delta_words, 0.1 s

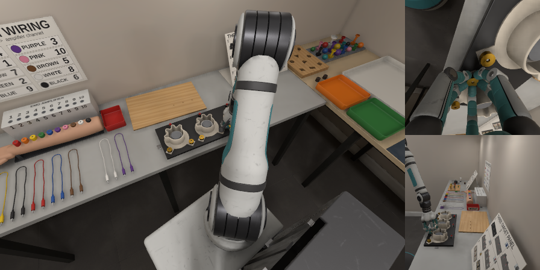R 145 781 634, 1 97 23, 5 -23 97, 18, tips 0 -17 146, 16 -5 146, 10 14 147, -11 13 146, -16 -4 146. Base. Head -37 54. Camera 816, 0 81 59, 100 0 0

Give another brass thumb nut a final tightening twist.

R away 1 cw 3 close 15t500524484i467510475m479473474r521474474l531507476 B500500500 E501499
